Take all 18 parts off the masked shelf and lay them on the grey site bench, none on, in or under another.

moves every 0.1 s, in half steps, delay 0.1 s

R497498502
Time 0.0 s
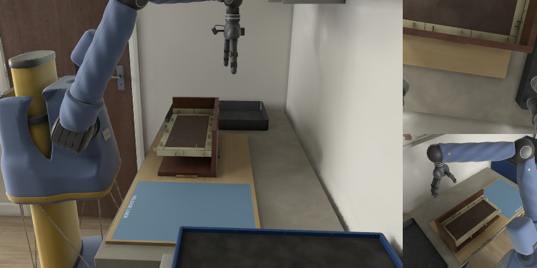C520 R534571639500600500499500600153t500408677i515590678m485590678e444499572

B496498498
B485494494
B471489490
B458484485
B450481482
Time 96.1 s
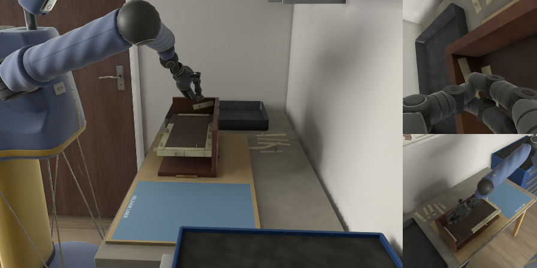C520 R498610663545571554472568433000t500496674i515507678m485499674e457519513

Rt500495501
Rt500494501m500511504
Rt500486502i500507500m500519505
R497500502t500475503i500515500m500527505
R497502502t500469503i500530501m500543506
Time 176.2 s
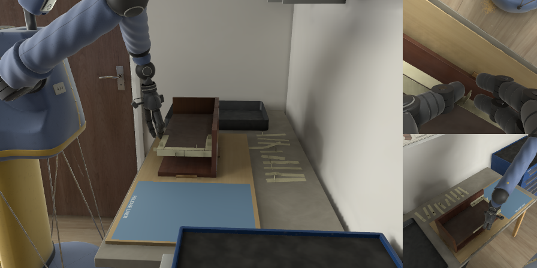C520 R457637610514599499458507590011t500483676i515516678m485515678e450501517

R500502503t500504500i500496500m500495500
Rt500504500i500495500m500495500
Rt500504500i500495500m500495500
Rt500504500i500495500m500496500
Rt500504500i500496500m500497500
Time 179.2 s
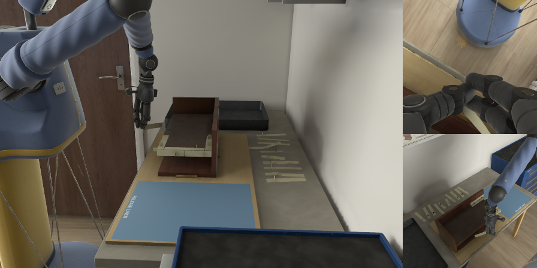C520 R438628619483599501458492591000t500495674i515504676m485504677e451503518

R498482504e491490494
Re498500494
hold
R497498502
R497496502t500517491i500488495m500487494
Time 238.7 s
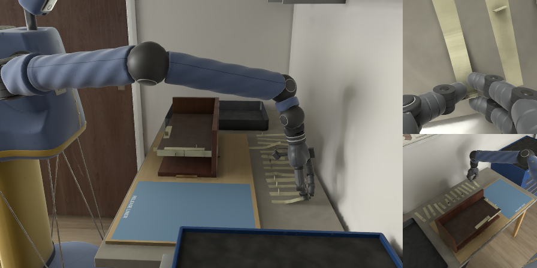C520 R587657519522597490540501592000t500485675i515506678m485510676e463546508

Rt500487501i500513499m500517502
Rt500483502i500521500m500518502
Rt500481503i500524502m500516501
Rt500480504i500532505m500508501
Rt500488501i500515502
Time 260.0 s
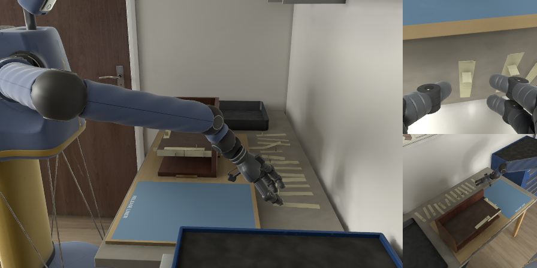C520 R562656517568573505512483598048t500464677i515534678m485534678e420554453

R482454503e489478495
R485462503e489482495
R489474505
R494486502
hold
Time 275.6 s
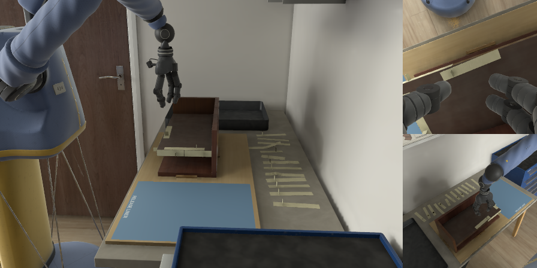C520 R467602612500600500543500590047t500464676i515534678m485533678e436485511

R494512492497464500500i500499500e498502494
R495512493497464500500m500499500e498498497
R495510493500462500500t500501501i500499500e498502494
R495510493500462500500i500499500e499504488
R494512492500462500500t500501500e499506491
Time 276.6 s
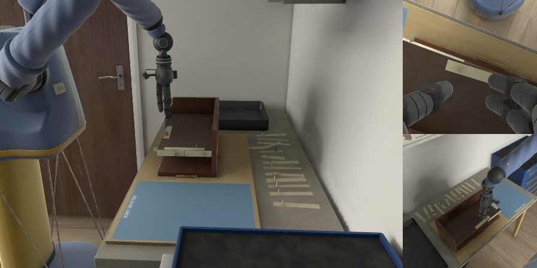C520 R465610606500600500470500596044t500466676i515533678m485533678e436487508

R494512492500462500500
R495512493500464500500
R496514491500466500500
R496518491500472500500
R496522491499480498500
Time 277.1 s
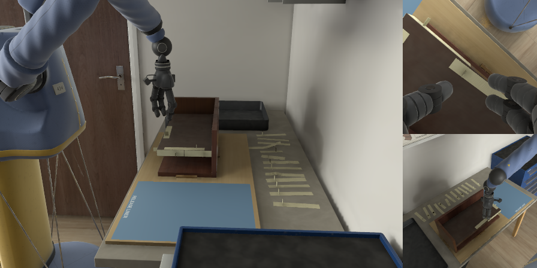C520 R465614604500600500442500582044t500466676i515533678m485533678e435487506

R497524492499488498500
R497522495500494500500e507512495
R498516497
R497510500
R497504500
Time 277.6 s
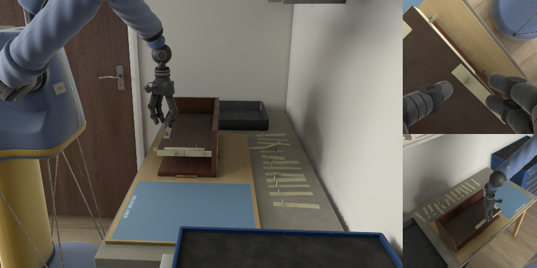C520 R464621601500600500434500575044t500466676i515533678m485533678e437490505

hold
hold
hold
R497500502t500508500i500491500m500491500
R498504501t500512500i500488500m500487500
R500508500t500512500i500488500m500487500
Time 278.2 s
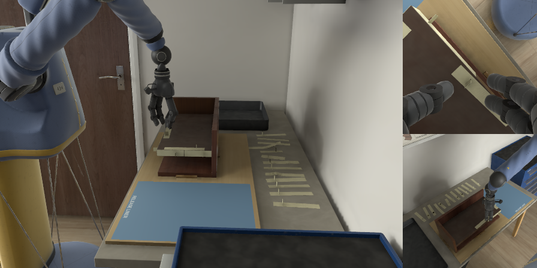C520 R464622601500600500434500575032t500472677i515527678m485526679e437491505

R500510500t500504500i500497499m500498499
R498512501t500506498i500494498m500494498
R498514501t500503500i500496500m500496500
R498514501t500505498i500496499m500495499
R500514503t500512496i500491497m500491497
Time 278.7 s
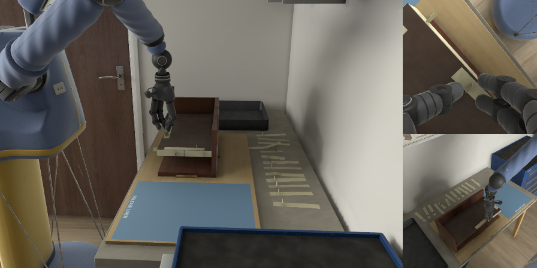C520 R464626600500600500434500575015t500481676i515518678m485517678e439493505

R500514503t500501501i500498501m500499501
R498514501t500502500i500498500m500497500
R498514501t500495503i500503502m500503502
R498512501
R497508502
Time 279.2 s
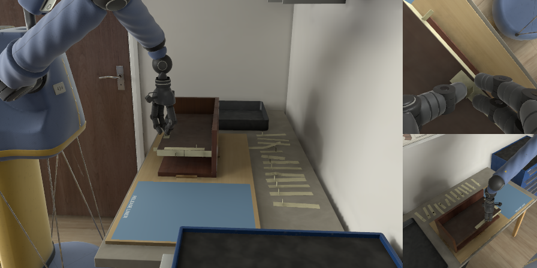C520 R465630600500600500434500575010t500483676i515516677m485515678e441496505

R497504502
hold
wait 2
Rt500505500i500496500m500495500
hold
Ri500496500
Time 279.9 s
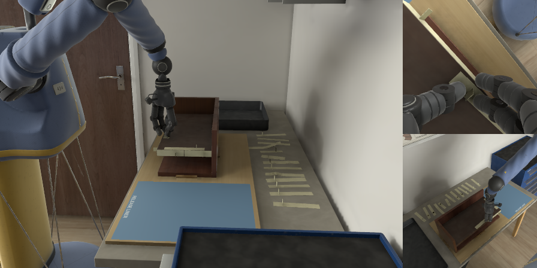C520 R464631600500600500434500575006t500486676i515514678m485513678e442497505

Rt500505500i500496500m500495500
Rt500505500i500496500m500495500
Ri500496500
Rt500499500i500499500m500499500
Rt500505497i500496498m500496498
Rt500512494i500492496m500491496
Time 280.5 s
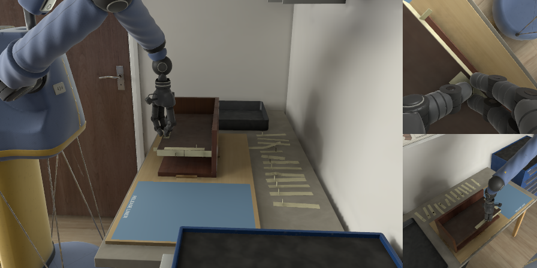C520 R464631600500600500434500575000t500490676i515509678m485507678e442497505

Rt500513494i500491496m500490496
Rt500509496i500495498m500493497
Rt500508497
hold
hold
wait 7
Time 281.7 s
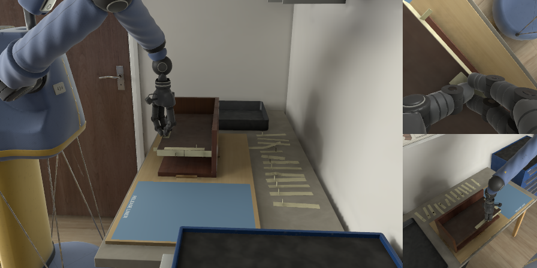C520 R465631600500600500434500575000t500494675i515506676m485506677e442497505

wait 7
R498496504
R499492506
R499490506t500509496i500495498m500492497e496492505
R497490507t500511494i500493497m500491496e495492503
R497488507t500514493i500491496m500489495e497496500
R497486507t500515492i500489496m500487494e498500497
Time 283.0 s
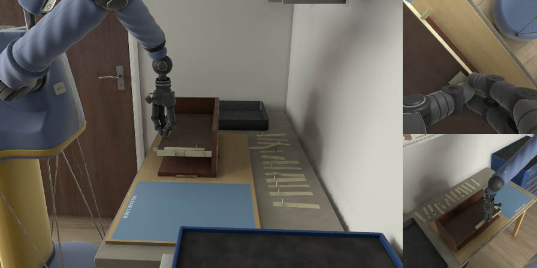C520 R465630601500600500434500575000t500494675i515506676m485506677e441495507

R497488507t500517491i500488495m500485493
R497490507t500519489i500487493m500483491
R497492507
R499494506i500487493
R498496504i500487494
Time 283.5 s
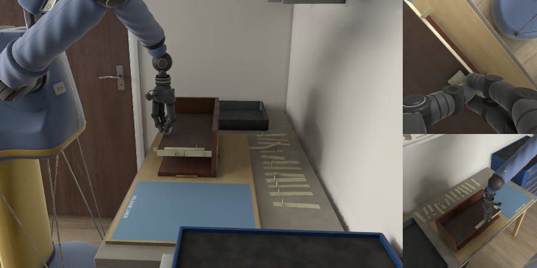C520 R465628602500600500434500575000t500495675i515504676m485505677e441494507

hold
hold
R498494504
R497490507t500519490
R498486511
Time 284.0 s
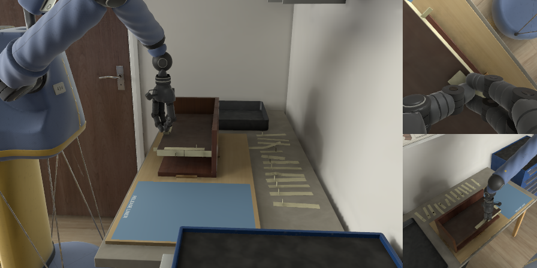C520 R465627602500600500434500575000t500495675i515504676m485505677e441494507

R498480514
R498476514
R498474514t500513493i500491496m500487494
R499474516t500508496i500495498m500491496
R498472518t500506497i500496498m500493497
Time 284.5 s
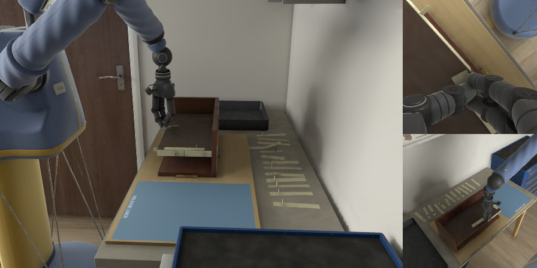C520 R465622605500600500434500575000t500496675i515504676m485505677e439491509

R499472520i500496498e495484513
R499472520
R498470518
R498466518
R498462518
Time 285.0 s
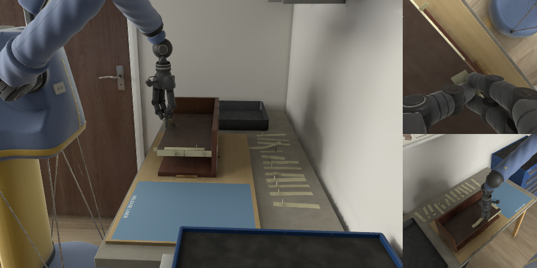C520 R465614610500600500434500575000t500495675i515505676m485505677e438486513

R497456517
R499446513e479474505
R499442508e473470504
R497452507
R498468504
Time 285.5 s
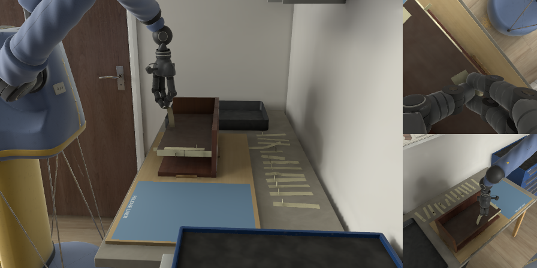C520 R465603613500600500434500575000t500495675i515505676m485505677e433480514

R498484501
R500494503
hold
hold
R503488500t500506498i500496499m500493497
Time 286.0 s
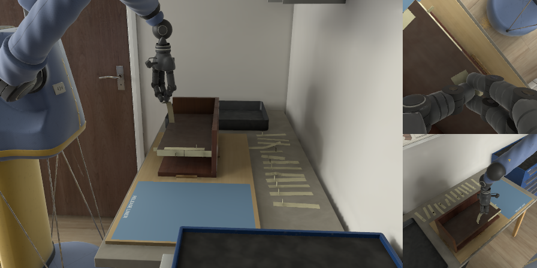C520 R465599613500600500434500575000t500495675i515505676m485505677e431478514

R512474496t500504498i500498499m500495497
R527458486499504498500t500503499m500496498
R542448476499508498500i500499499
R559444462500516497500t500502500i500499500m500496499e473488475
R568448450502522496500e474494469
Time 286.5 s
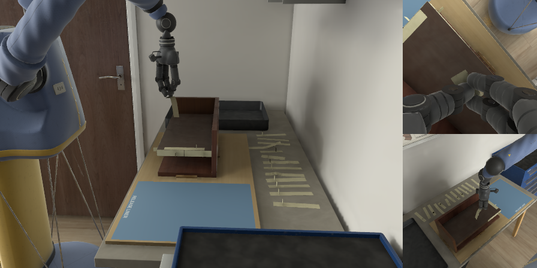C520 R471591610501600500436500577000t500494675i515506677m485505677e428476512

R576458437503526493500t500501500i500499500m500497499e478502462
R578472433504530492500t500502499m500496498e486512459
R579484428504532492500e490518458
R578492426504530492500t500504498i500498499m500495497e494522460
R577498425504530492500i500497499
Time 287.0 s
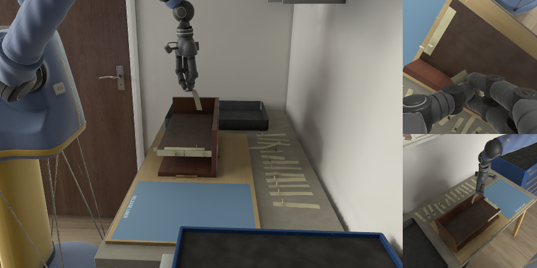C520 R494582590506600504460499591000t500494676i515506677m485505678e422478500

R578502423504532492500t500505497m500494497
R578510423504532492500i500496498
R577512425504532492500e503534466
R574516424504532492500t500505498m500493497e504534468
R574518424507530493500e506536467
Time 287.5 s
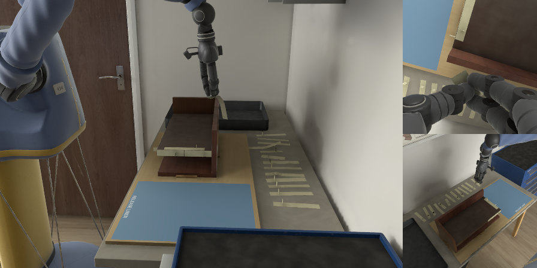C520 R513584571512599506485496599000t500495675i515505677m485505677e422485492

R574522424507530493500
R574526424507530493500
R572528425507530493500
R572530425508532494500e514546475
R572534425510532493500e514544478
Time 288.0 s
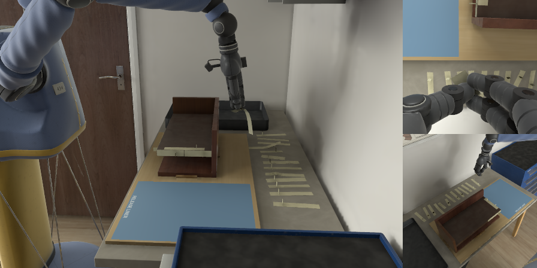C520 R536591547519598509515488598000t500494675i515505677m485505677e425497483

R570536429510530493500
R572538428510530493500
R572542428508530494500
R571544431510530493500
R571546434511530495500e526556492
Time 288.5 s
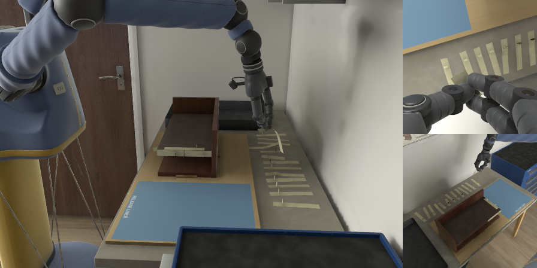C520 R553601529524596512539479590000t500494675i515505677m485505677e429507480

R569552435511530495500e529558497
R570554439511530495500e532562500
R566562444511526495500e534564503
R562564449508520494500e538564510
R558566457504514495500
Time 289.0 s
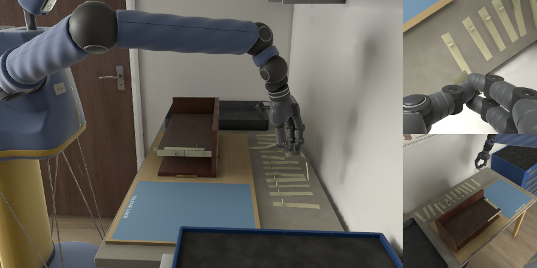C520 R572616511530594515560469574000t500494675i515505677m485505677e437521479

R548566467503508498500
R531566481501504502500
R511564492499500506500
R489560498499498508500
R471556503500498514500t500503499i500499500m500496499
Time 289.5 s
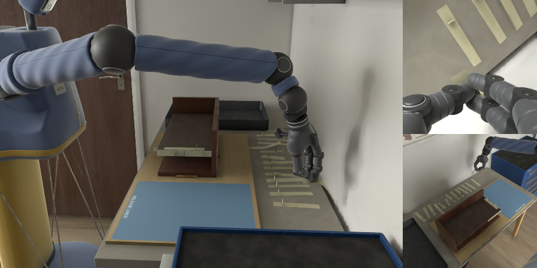C520 R583634502530594515566468569000t500494675i515505677m485505677e446534485

R459554504500500517500t500501500i500500501m500497499
R457554505501500519500
R456552504501498519500e527540525
R462546505501498519500i500499499e529538531
R466538507500498517500e527532532
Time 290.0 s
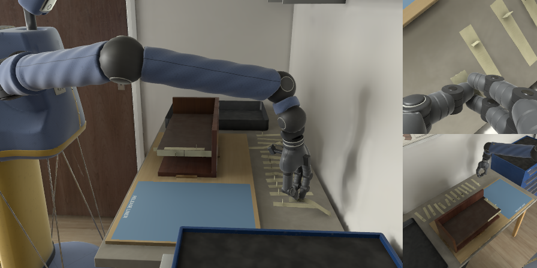C520 R572651502513598517569479569000t500494676i515506678m485505678e451542488

R470532506500498514500i500500499
R475524503501500512500
R480520502499500508500
R485512503499500506500
R490508502501500504500
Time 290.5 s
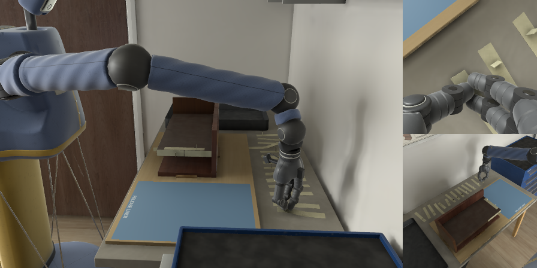C520 R566659503503598517570486570000t500494676i515507677m485505678e454546491

R494502502
hold
hold
hold
hold
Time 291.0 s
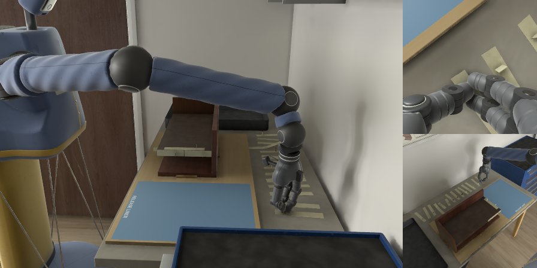C520 R565660503501598517571487570000t500494676i515507677m485505678e454547492

R497494502
hold
hold
hold
Rm500498499
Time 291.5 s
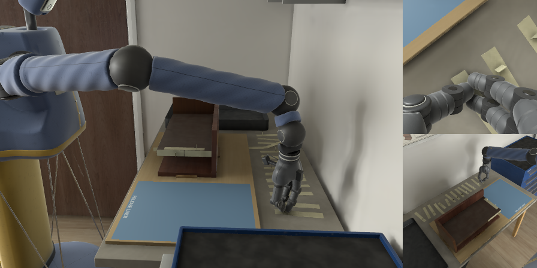C520 R565660503501598517571487570000t500494676i515507677m485505678e454546492

Rt500501500m500499500
R497496502t500499500i500501500m500501500
Rt500497500i500503500m500502500
Rt500496500i500504500m500504500
Rt500495500i500505500m500504500
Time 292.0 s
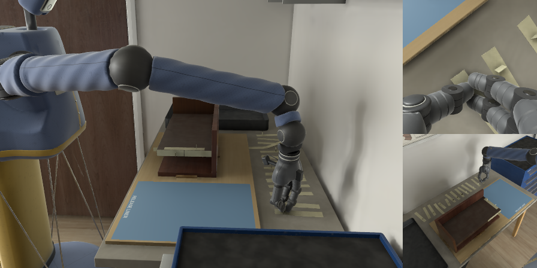C520 R565660503501598517571487570000t500492676i515508677m485507678e454546492

Rt500486500i500513501m500514500
Rt500484500i500514501m500515500
hold
hold
hold
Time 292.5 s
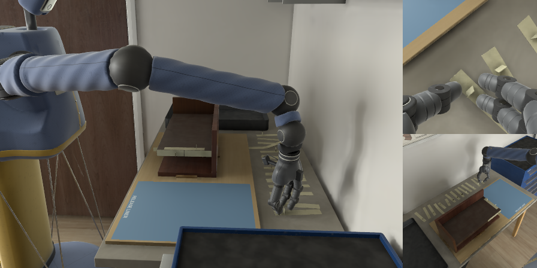C520 R565660503501598517571487570023t500476676i515522678m485521678e454546492

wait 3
R497494502
R495490503
R491484504
R483476504500498500500
R475466506499496498500
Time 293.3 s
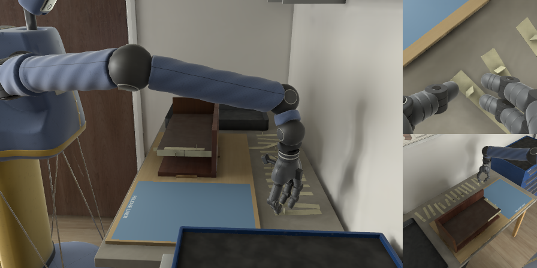C520 R564658503501598517570487570027t500474676i515524678m485524678e453544490

R460456513499494498500
R446448521498488497500
R432446528497482495500e454454454
R423444537497476495500
R416446544495472493500
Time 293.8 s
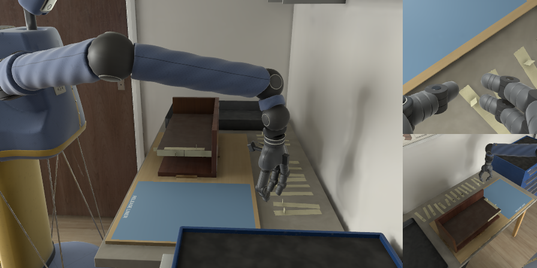C520 R551647508503599515562486577027t500474676i515524678m485524678e439532477

R413450546494470495500
R408456547494470495500e449466462
R409458551494470495500e453468467
R407462552495470496500e455474470
R407464555495468496500e458474475
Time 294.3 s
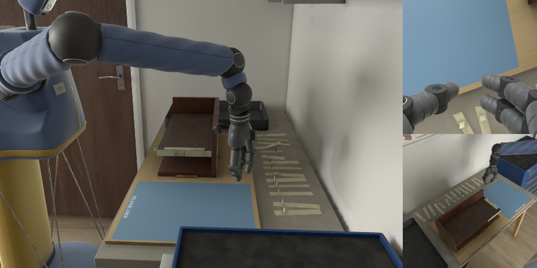C520 R528635520507599510538488592027t500474676i515524678m485524678e424522465

R407466555495468496500
R410468556493470497500
R408472557493470497500
R406474558492470496500e473478489
R406476558493470497500e475476493
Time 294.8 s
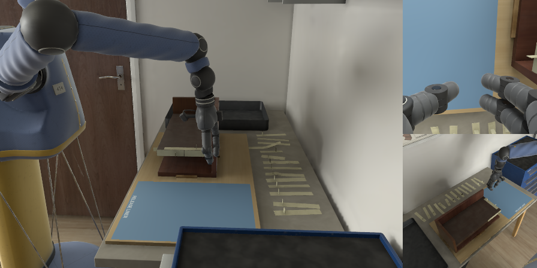C520 R506627533509599507512492599027t500474676i515524678m485524678e415517461

R407476560493470497500e482478498
R407480560493470497500e487480502
R407484562492468499500e493478507
R408486564492468499500e499476513
R408488564492470499500e504476517
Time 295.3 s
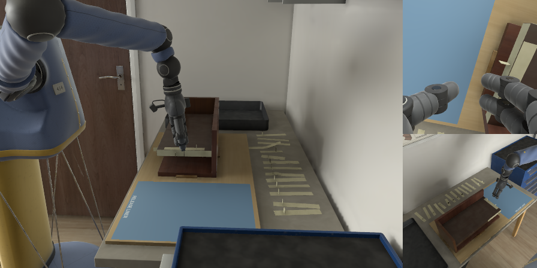C520 R479622550513599502481500598027t500474676i515524678m485524678e410508462

R408492564492472499500e510474522
R411498565493474500500e518476529
R420508563496480501500e525480536
R434518559497486502500
R454524546498492501500
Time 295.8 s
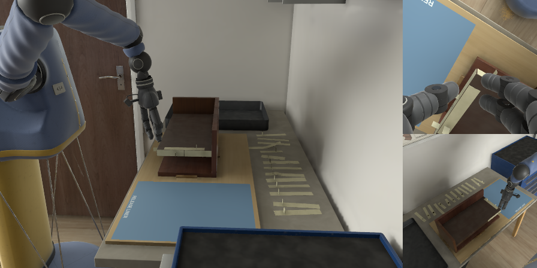C520 R456622566516599499460508591027t500474676i515524678m485524678e417500472

R472526534
R488522521
R497514509
R499506506
hold
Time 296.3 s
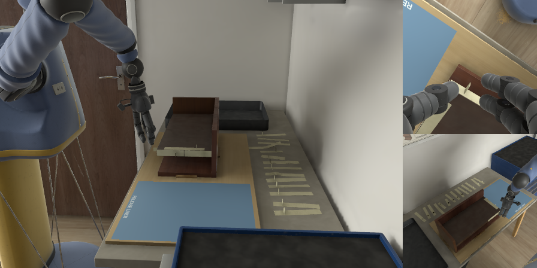C520 R452628572515599498458508590027t500474676i515524678m485524678e423502476

R498498504
hold
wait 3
R500498503
hold
hold
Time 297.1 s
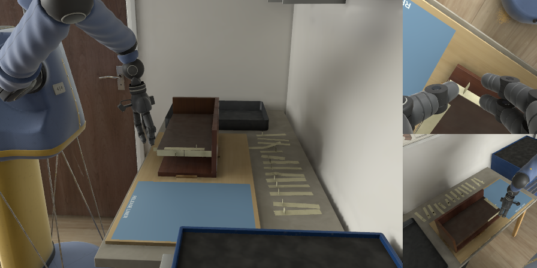C520 R452628573515599499458508590027t500474676i515524678m485524678e423502476

hold
R498506501t500504500i500495500m500495500
R501514502
R504524502m500495500e509518496
R507530503t500504501i500495500m500495500e514522495
R508530501i500495500m500495500e514526495
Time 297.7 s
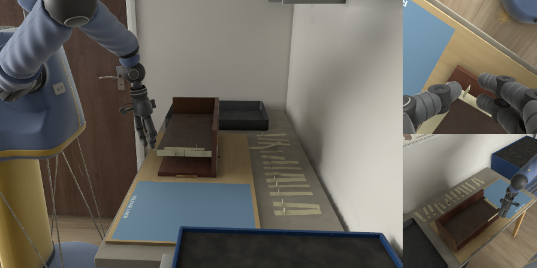C520 R453634573515599499458508590018t500478676i515519678m485519678e426505477

R508524501500500500500t500504500i500495500m500495500e510524490
R504516502t500505500i500495500m500495500e506518491
R501508502t500505500i500495500m500495500
Rt500504500i500495500m500495500
Rt500505500i500495500m500495500
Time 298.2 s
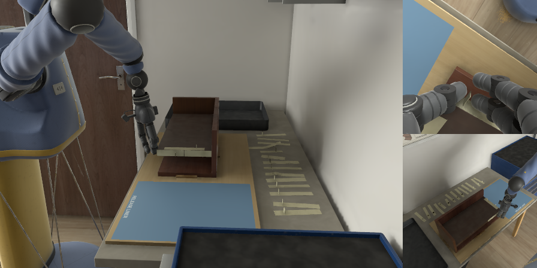C520 R454638572515599499458508590005t500485676i515512678m485512678e428508477

Rt500505500i500495500m500495500
R498498501
Rt500502499i500498499m500497499
Rt500509496i500492497m500492497
Rt500513494i500490496m500489495
